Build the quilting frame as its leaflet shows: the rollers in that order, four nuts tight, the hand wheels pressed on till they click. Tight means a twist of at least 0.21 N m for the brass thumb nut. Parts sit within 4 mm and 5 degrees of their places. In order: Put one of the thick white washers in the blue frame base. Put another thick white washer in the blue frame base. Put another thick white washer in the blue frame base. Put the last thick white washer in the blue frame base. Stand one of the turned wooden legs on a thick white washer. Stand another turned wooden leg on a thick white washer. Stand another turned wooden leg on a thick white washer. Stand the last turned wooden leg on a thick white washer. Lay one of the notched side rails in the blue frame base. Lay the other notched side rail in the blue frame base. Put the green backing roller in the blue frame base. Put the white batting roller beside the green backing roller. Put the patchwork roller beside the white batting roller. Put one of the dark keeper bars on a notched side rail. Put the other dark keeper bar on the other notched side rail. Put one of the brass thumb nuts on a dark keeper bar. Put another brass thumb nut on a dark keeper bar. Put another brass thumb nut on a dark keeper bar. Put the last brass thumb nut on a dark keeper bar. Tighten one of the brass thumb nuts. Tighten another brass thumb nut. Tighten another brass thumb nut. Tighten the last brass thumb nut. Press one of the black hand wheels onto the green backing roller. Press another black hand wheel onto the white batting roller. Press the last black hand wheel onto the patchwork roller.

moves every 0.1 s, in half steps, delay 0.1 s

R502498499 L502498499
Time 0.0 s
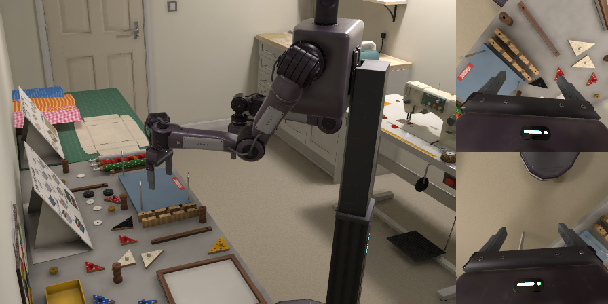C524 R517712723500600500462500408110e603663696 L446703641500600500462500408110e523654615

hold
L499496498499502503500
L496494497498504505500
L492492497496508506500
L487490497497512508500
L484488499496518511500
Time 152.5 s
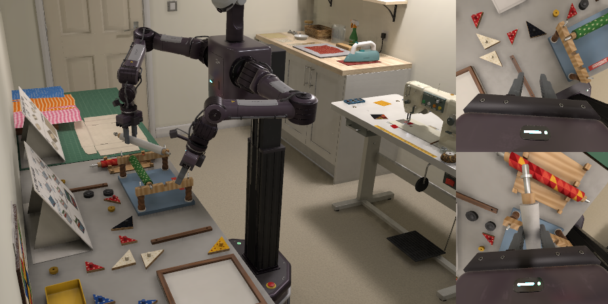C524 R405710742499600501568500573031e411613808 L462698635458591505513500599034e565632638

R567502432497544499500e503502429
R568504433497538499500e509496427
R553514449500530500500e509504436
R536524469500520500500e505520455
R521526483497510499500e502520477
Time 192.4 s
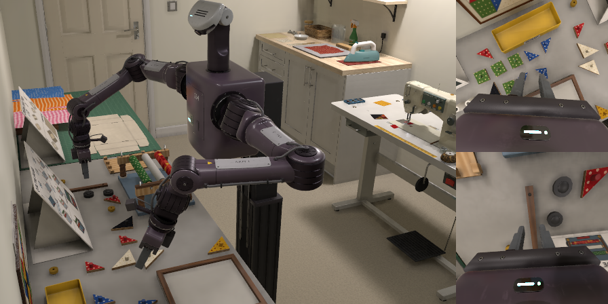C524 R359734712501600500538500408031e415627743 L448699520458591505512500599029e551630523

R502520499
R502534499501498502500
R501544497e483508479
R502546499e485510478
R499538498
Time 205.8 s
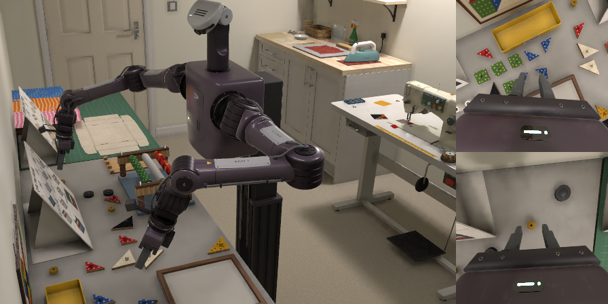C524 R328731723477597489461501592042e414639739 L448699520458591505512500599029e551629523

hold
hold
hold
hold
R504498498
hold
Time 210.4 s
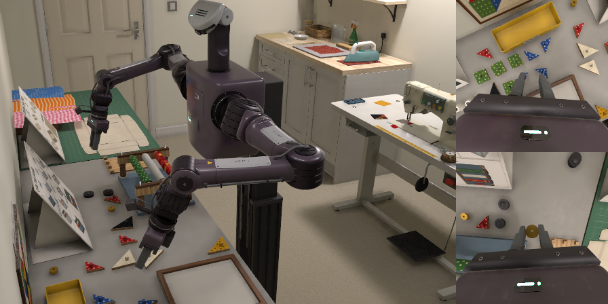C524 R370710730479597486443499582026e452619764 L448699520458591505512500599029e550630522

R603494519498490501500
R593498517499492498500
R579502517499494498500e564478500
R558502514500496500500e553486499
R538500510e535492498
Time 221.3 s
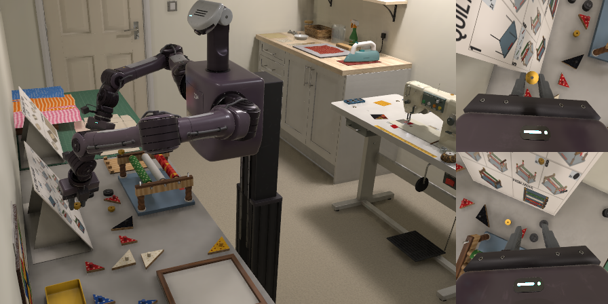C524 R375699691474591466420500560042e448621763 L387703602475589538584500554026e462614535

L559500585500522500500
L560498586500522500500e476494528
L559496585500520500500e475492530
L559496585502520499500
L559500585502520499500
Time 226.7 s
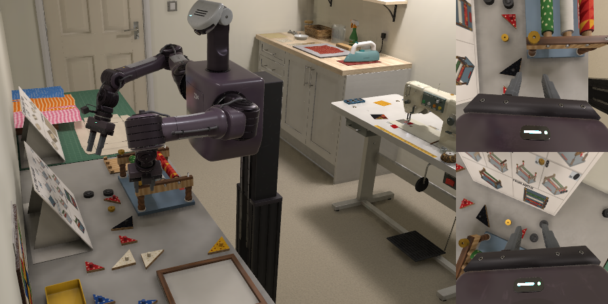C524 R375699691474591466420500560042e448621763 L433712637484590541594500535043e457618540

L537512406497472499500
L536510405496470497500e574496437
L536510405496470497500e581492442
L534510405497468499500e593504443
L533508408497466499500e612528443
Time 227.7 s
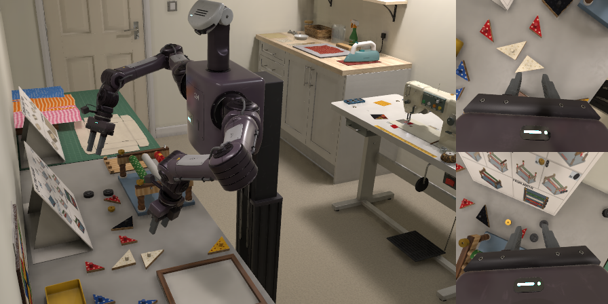C524 R375699691474591466420500560042e448622763 L451719584468592521556500583043e520627513

L534510405498462496500
L537512406497462495500
L538512405498462496500
L538514405498464496500
L537514404498464496500
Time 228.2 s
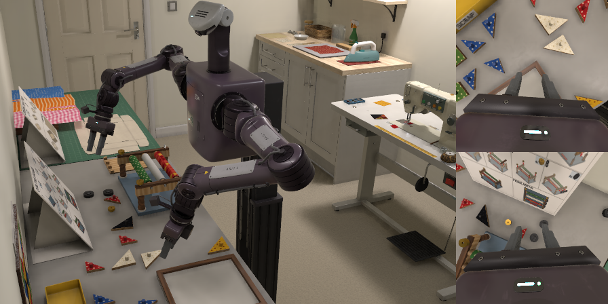C524 R375699691474591466420500560042e447622763 L461722557466594508522500597043e549628522

L536514405498464496500
L537514404498464496500
L537512404498466496500
L537510406500466496500e528506520
L536510405501466497500
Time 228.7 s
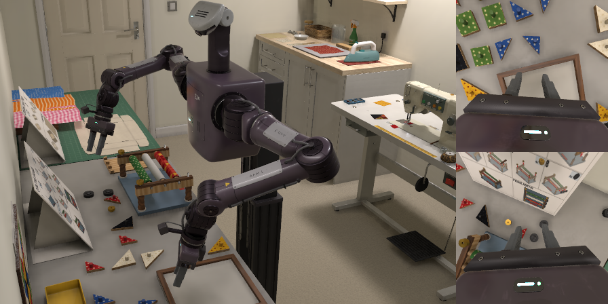C524 R375699691474591466420500560042e447621763 L471726530469595496489500599043e561628529

L535510403501468497500
L539512403500470496500
L538510405501470497500e501504502
L539508407499472498500e498508501
L539506407499474498500e493502495
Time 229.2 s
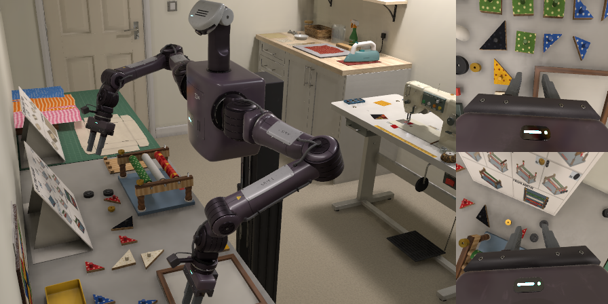C524 R375699691474591467420500560042e447621763 L481729503474596489459500591043e563628531

L539506407501476497500e488502490
L539508407501478497500
L536510414499480498500
L533510422499484498500
L524506444500490500500
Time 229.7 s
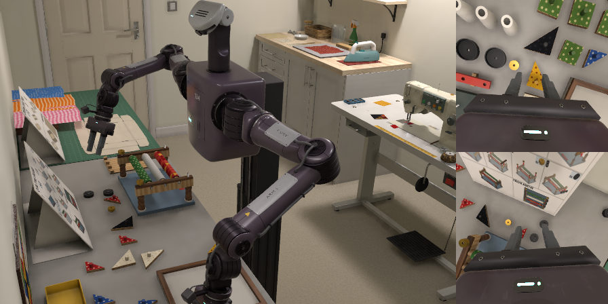C524 R375699691474591467420500560042e447621763 L491732478479597484441500580043e558628527

L515502466
L510500484
hold
hold
hold
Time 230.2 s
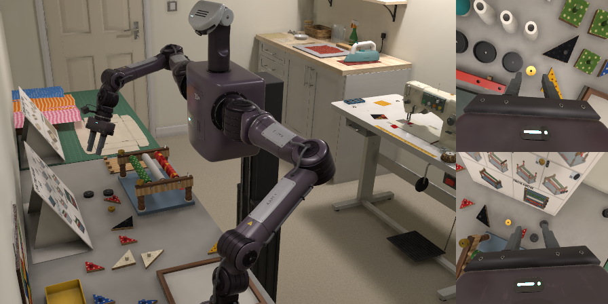C524 R375699691474591467420500560042e447621763 L494733471479597484438500579043e556628526

hold
hold
L499498503
L498498505
hold
hold
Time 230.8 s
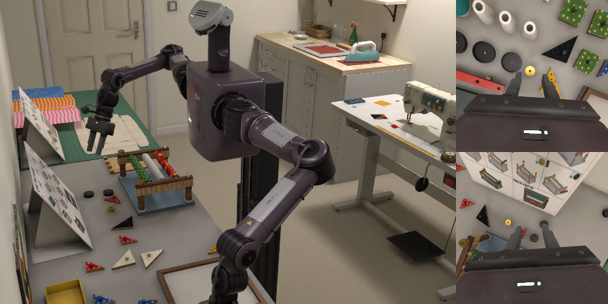C524 R375699691474591467420500560042e447621763 L494733471479597484438500579043e556628526

hold
L502508499
L500518496
L499534494499500498500
L501546493
L500546496
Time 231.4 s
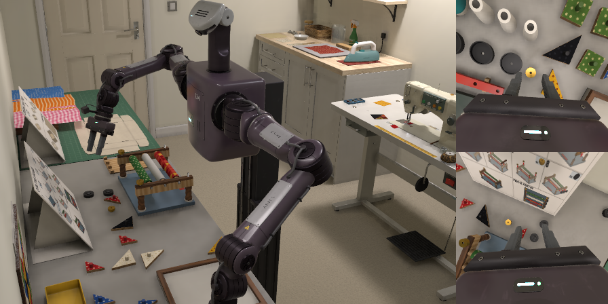C524 R375699691474591467420500560042e447621763 L493739470480597484438500579043e551627522

L501538497
L503526501
L501514502
L501506502
L501504502500500500460
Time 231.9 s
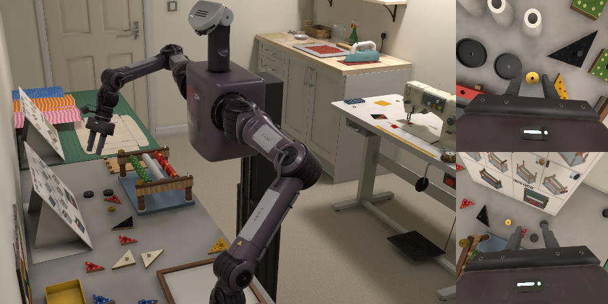C524 R375699691474591466420500560042e447621763 L493747469480597483438501579043e545628520

L501504502500500500460
L501506502501500502460
hold
L500506504503502501461
L501500502
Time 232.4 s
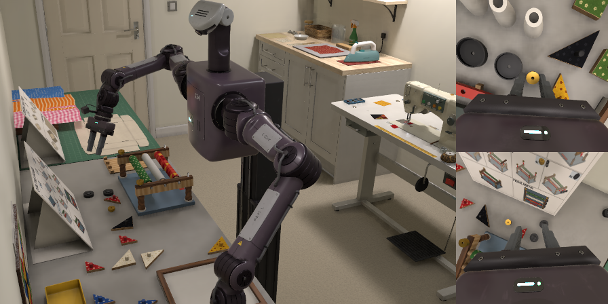C524 R375699691474591467420500560042e447621763 L493747469480596483438501579026e545628520

hold
hold
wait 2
L501486502
L499470503e515492504
L499442503e530488512
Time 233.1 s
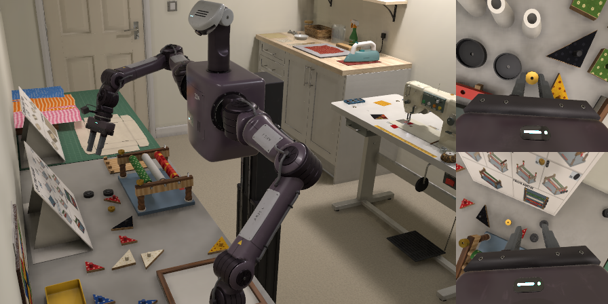C524 R375699691474591467420500560042e447621763 L493744469480597483439501579025e547627521

L498422510500504500500
L484426539500514500500
L465442570500522500500
L457456586500526500500
L458466592502528499500
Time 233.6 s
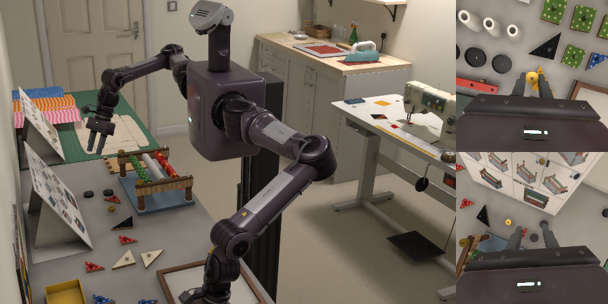C524 R375699691474591467420500560042e447621763 L487727482478596486451501587025e558624527

L458470592502532499500e510500506
L456472593500536500500e506504504
L455474594501538502500e497504499
L454474592503538501500
L455476589502538499500
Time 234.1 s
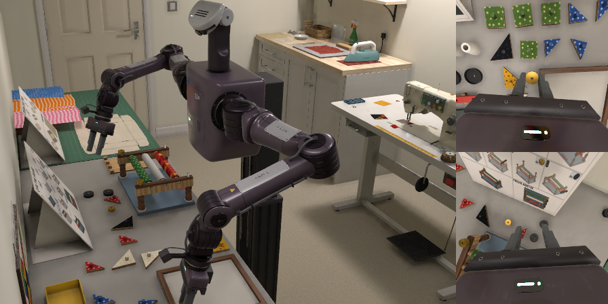C524 R375699691474591467420500560042e447621763 L474720508474597495483501599025e558624527

L457478590500540500500
L458478592500540500500
L460476591500538500500
L459478589500538500500
L457480590503538501500
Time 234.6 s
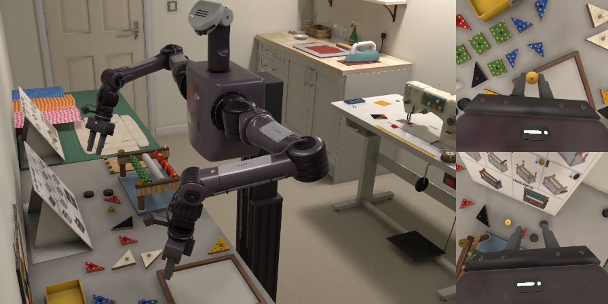C524 R375699691474591467420500560042e447621763 L462714533475597504521501598025e549625522

L454478592503536501500
L455476591500534500500
L456476593500532500500
L460476591500528500500e405498475
L462478586500524500500e400494482
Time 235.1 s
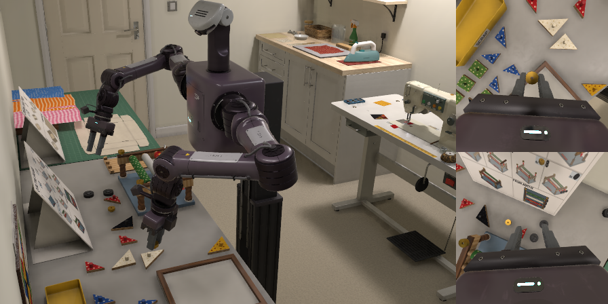C524 R375699691474591467420500560042e447621763 L449707559478597513551500586025e527626514

L464482576500518500500e403494489
L475488557502510499500e427496496
L486490536501504502500
L496496515501502502500
L502498504
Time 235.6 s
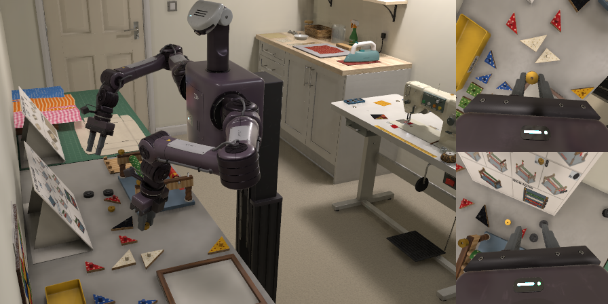C524 R375699691474591466420500560042e448621763 L442705572479597515559501581025e511625513

hold
hold
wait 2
L504500498
hold
L504500498
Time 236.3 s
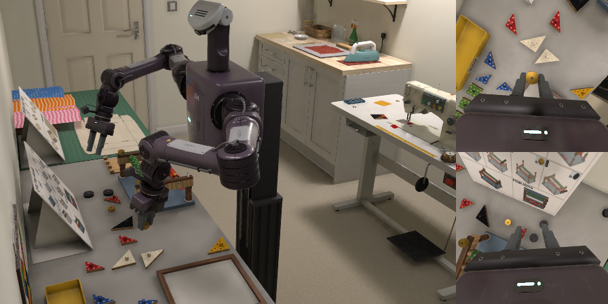C524 R375699691474591466420500560042e448621763 L442705572479597515559500581025e511625513

hold
hold
hold
B499498500
B495493500
B490487500
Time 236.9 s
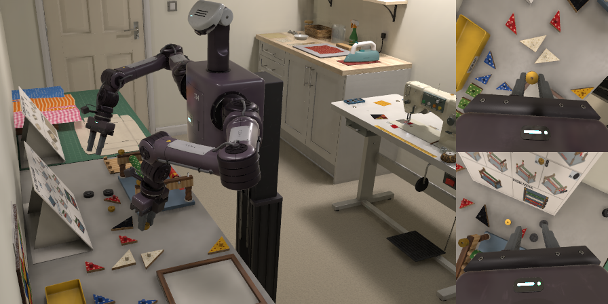C524 R375699692474591467420500560042e448621765 L443705573479597515559500581025e511625515

B484479501
B479472501
B474466501
B470461500
L501498502 B467456501
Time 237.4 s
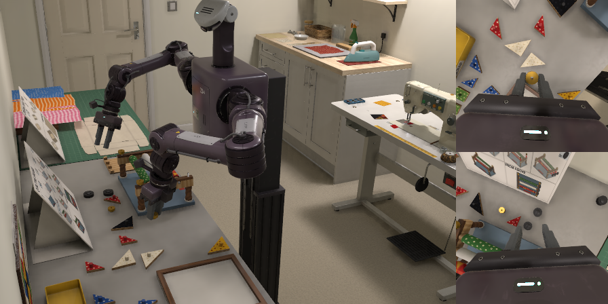C524 R380699712474591467420500560042e453621785 L448705593479597515559500581025e517625534

B465453501
B462450501
B460448501
B460446501
B460446501
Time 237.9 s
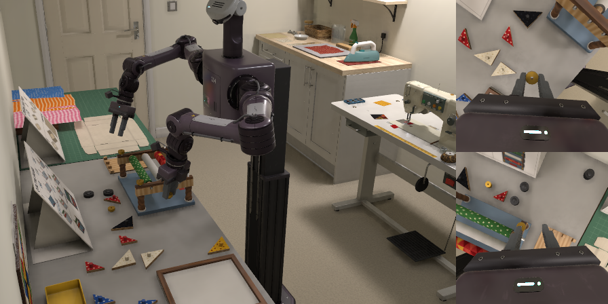C524 R389699746474591466420500560042e461621819 L457705627479597515558500581025e526625569

B460447501
B461449501
B464452501
B466455501
B470460501
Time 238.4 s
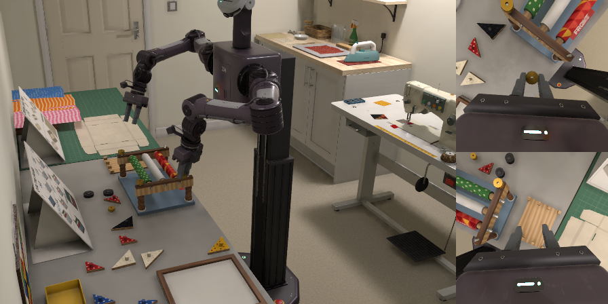C524 R397699780475591466420500560042e468621853 L465705662479597515558500581025e535625603

B474465501
B478471500
B482477500
B488484500
B493491501
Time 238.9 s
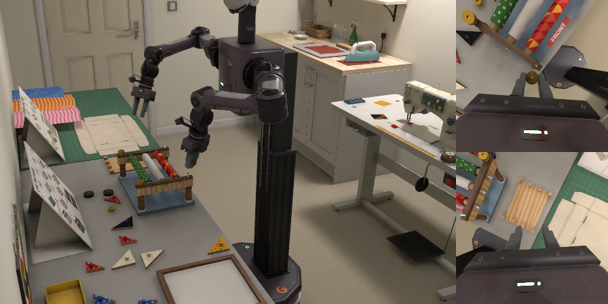C524 R401699798475591466420500559042e472621871 L470705680479597514558501582025e539625621

hold
hold
hold
hold
hold
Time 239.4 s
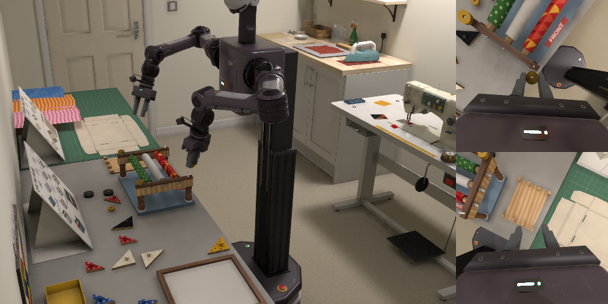C524 R401699798475591466419500559042e473621872 L470705680479597515558500582025e540625622

hold
hold
hold
hold
hold
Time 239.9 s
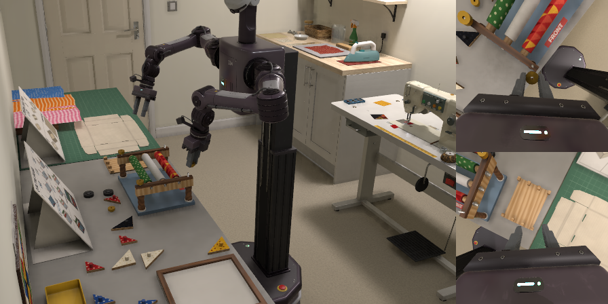C524 R401699799475591466419500559042e473621872 L470705680479597515558500582025e540625622

L503508501500502500500
L503518501
L501522502500502500500
L500518500
L502510499
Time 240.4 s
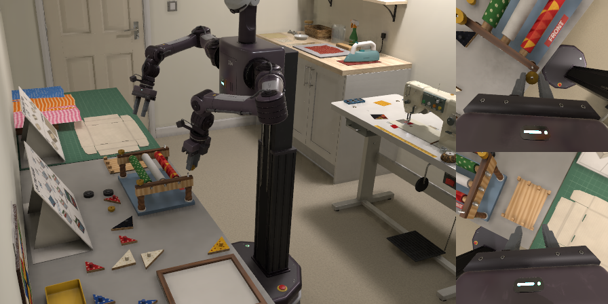C524 R401699799475591466419500559042e473621872 L470709681479597515559500581025e538627622

hold
hold
hold
hold
L495502504
L487504511
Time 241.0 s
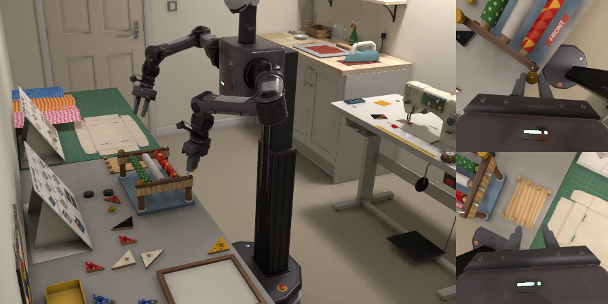C524 R401699799475591466419500559042e473621872 L470710681479597515559500581025e538627622

L486506512
L487508511
L495510507
L501508502
L504506498
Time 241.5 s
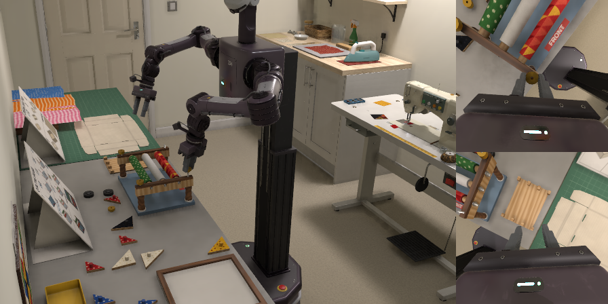C524 R401699799475591466419500559042e473621872 L466712683479597515559500581025e533628623

L504506498
hold
L502506499
L502508499
L502506499
